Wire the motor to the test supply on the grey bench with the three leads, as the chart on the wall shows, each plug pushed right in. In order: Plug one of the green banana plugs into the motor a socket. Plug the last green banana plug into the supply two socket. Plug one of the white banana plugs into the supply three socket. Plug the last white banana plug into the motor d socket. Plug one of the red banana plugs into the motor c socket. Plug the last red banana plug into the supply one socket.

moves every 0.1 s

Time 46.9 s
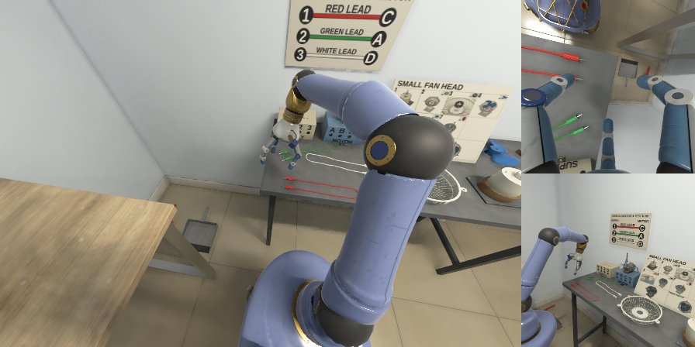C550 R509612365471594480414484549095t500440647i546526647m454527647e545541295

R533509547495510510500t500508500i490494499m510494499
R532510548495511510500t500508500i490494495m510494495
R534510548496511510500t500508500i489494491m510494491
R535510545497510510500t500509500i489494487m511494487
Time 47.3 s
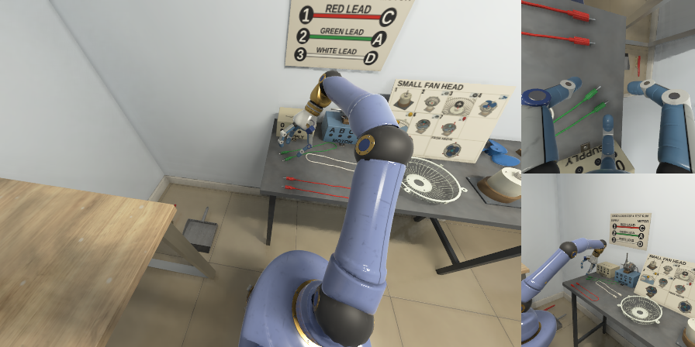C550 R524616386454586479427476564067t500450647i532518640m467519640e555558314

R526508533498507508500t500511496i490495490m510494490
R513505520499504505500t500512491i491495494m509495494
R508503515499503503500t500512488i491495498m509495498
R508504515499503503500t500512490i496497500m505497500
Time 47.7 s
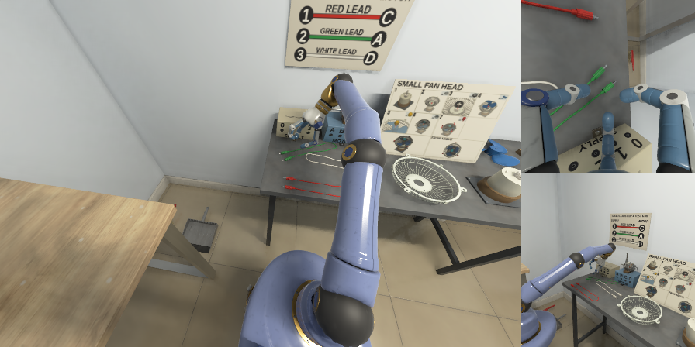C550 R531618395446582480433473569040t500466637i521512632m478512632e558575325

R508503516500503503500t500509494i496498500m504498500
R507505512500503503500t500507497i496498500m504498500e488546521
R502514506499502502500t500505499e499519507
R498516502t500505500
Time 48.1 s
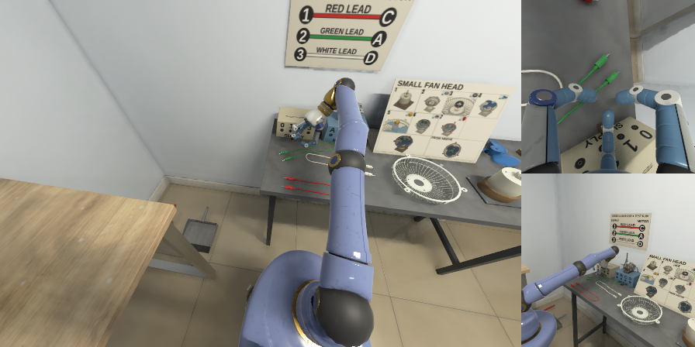C550 R533622400442579481437471572028t500475632i517510632m483510632e555589332

R498508500t500505500
Rt500502499i499499499m501499499
Rt500504498i494496497m506496497
Rt500503500i500500501m500500501
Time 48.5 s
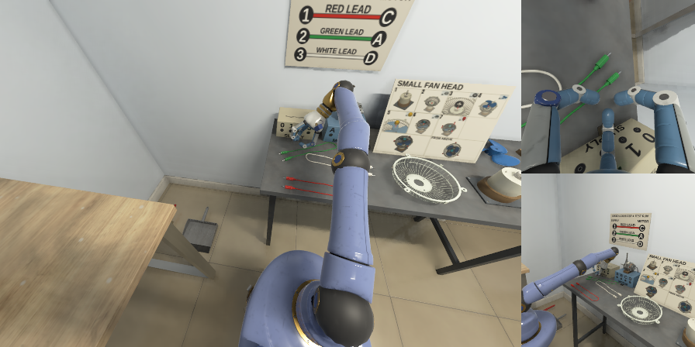C550 R533623400442580481437471572020t500479631i514508631m486508631e557587331

R498503500t500503500i497498499m503498499
R492511497t500501502i503502502m497502502
R486518494t500500501
R482520493
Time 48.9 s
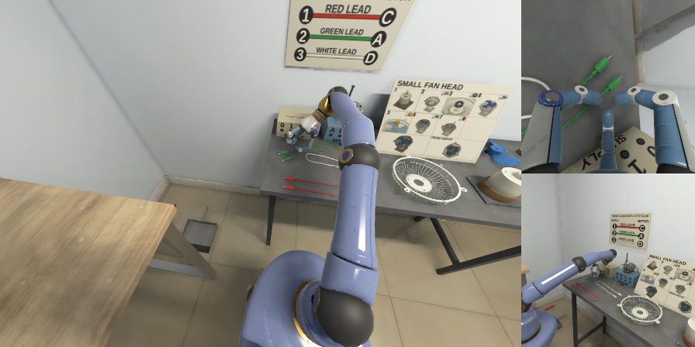C550 R528629398442579481436471572022t500481633i516509633m484509633e559581328

R482520495
R486517497501501500500
R491512498t500504500i496498500m504498500
R495506499t500505500i496497500m505497500
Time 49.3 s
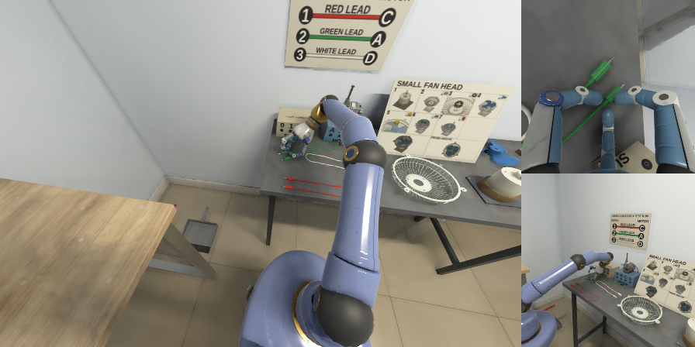C550 R523635397443580482437471572019t500483632i515509633m485509633e559577326

R496504500t500505501i495497500
Rt500504501i495497500m505497500
Rt500504501i495497500m505497500
Rt500504500i495497499
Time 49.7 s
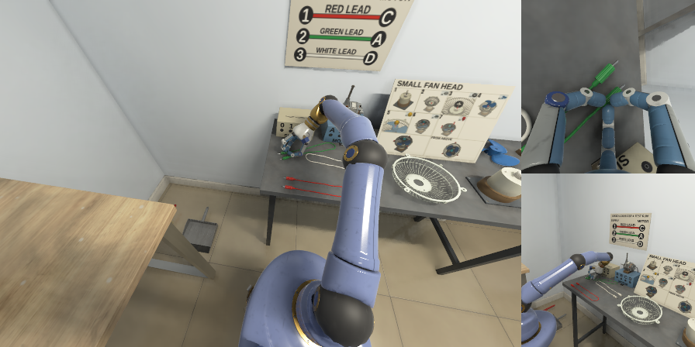C550 R523635397443580482437471572007t500488633i510506633m490506633e559576326

Rt500504500i495497499m505497499
Rt500501499i498499498m502498498
R498500501500501501500t500504498i495497497m506497496
R500491503500503502500t500504497i494497496m507496495
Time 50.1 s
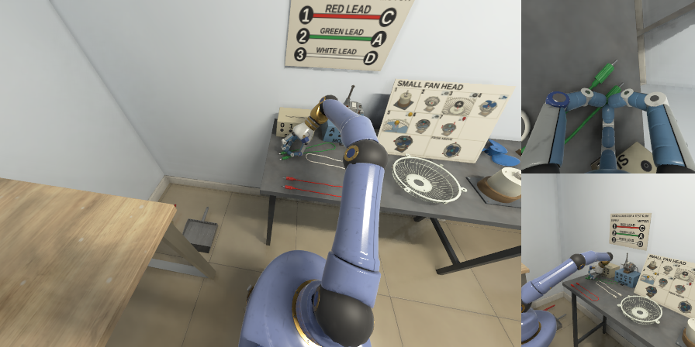C550 R523635397442580482438471573004t500488633i507504632m491506633e559576326

R503480504500507503500t500505497i494497497
R508472503499512504500i495497497m507495495
R512472500499516504500m507495494
R516482499500521504500i498499498m506495495
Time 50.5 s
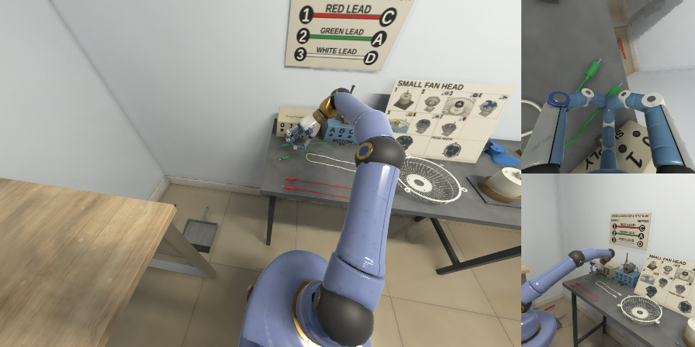C550 R527624399436576494456469584002t500489633i505502630m492506633e563570321

R520491498500525503500i498499499
R522497497500526503500i497499498m507495495
R522499498501527502500t500505497m507494494e512472466
R524500498501528502500t500506496i496498497m508494493
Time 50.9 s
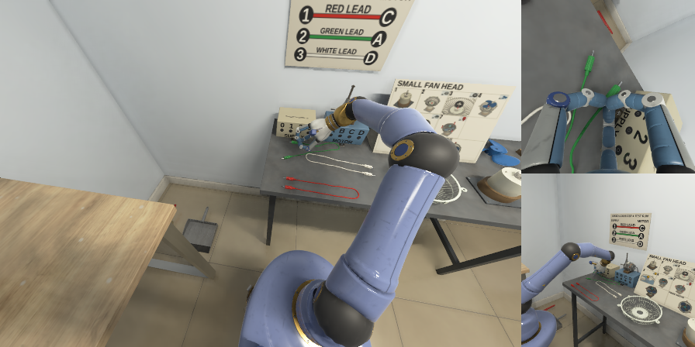C550 R537623399436574522495467594002t500489633i505502630m492506633e569557306

R525500498501528502500
R525499499501528501500
R524499500501528501500
R523501500502528501500
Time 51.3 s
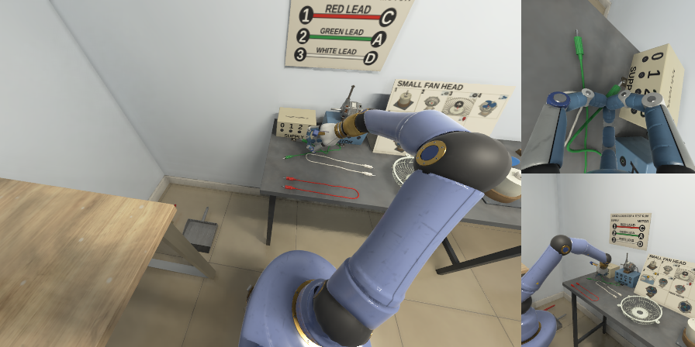C550 R549623400449571548536466587001t500489633i505502630m492506633e568547294

R523501499502527501500
R523500498502527501500
R523500498502528501500
R523500498502528500500
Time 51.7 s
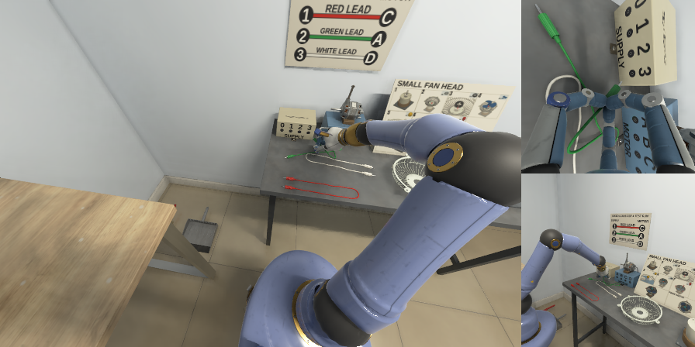C550 R561623399473569567569465563001t500489633i505502630m492506633e564541286

R524500497502528500500
R524500498502528500500
R523501500502526500500
R520503505502523499500
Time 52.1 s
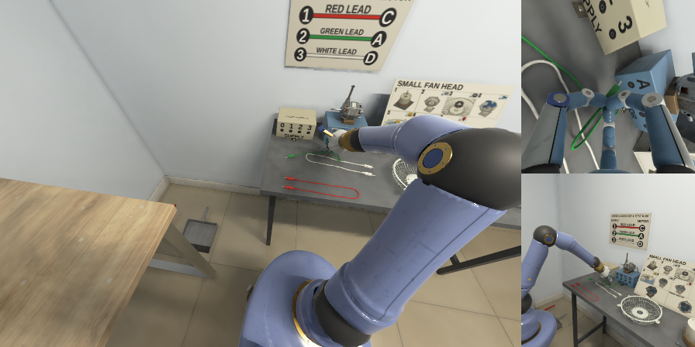C550 R573623399502567575589464529001t500489633i505502630m492506633e557537283

R516504510501518499500
R509505515501509499500
R505505516
R502504509
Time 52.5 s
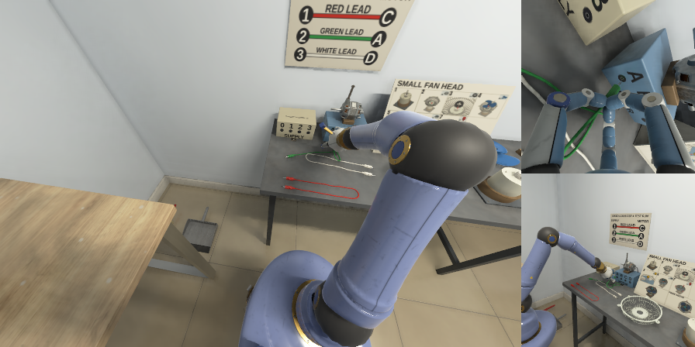C550 R578626404512566574591464518001t500489633i505502630m492506633e551539290

R499501503
hold
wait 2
R500501500
R501503501499501500500
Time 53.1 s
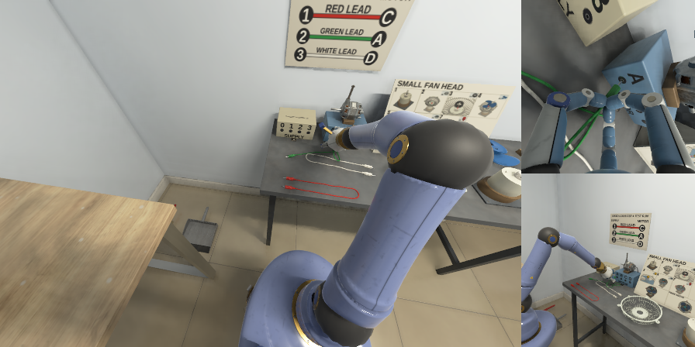C550 R578626405512566574591463518001t500489633i505502630m492506633e552539291

R501503501
R500502501
R501501501
R500500502
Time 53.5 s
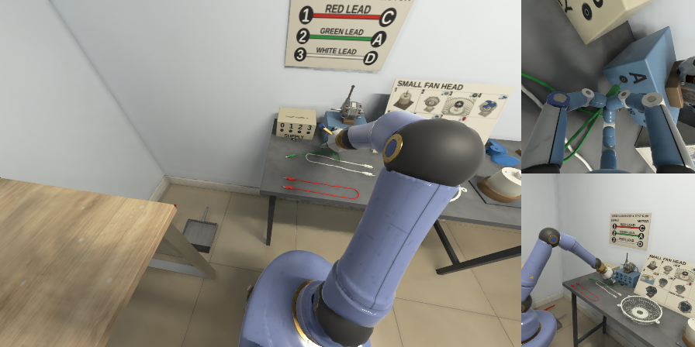C550 R578627405513566574591463517001t500489633i505502630m492506633e551540292

R500500504
R501500506
R502500506
R502500505
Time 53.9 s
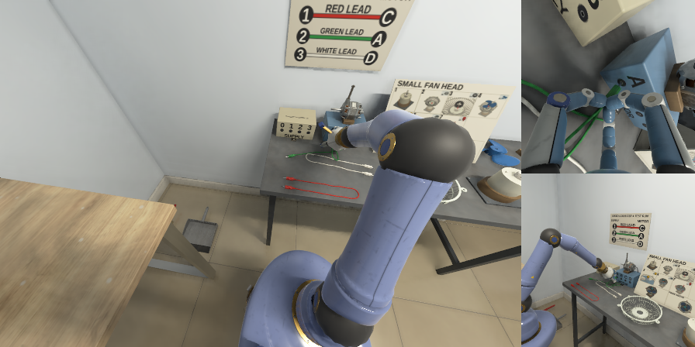C550 R579627407512566574591463518001t500489633i505502630m492506633e550541294

R501500503
hold
R500499502
hold
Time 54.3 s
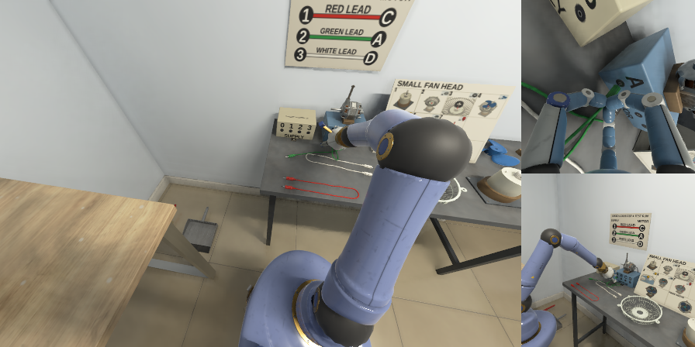C550 R579627408513566574591463517001t500489632i505502630m492506633e550541294

hold
hold
R500501503498502501500
R500500506497504501500
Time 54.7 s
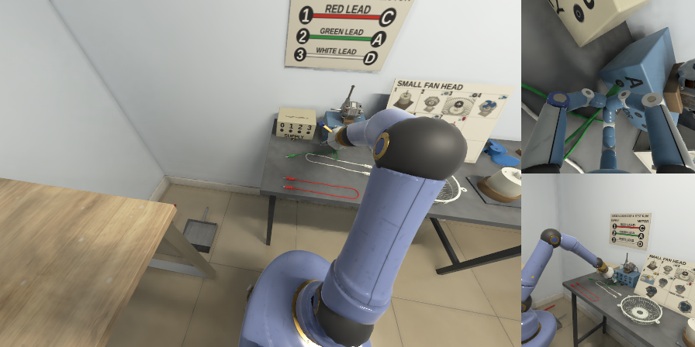C550 R579627408513567573592464517001t500489632i505502630m492506633e548541296

R500499508497504501500
R501498508497504500500
R501498509
R501499509499501500500
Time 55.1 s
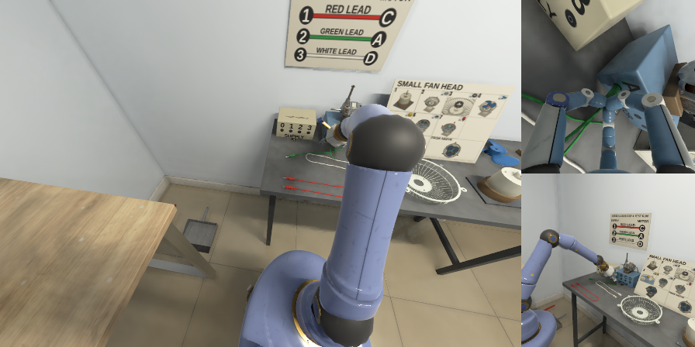C550 R579626410516570569593466514002t500489632i504502630m491506633e540543300

R502500507
hold
R501500503
R500500500
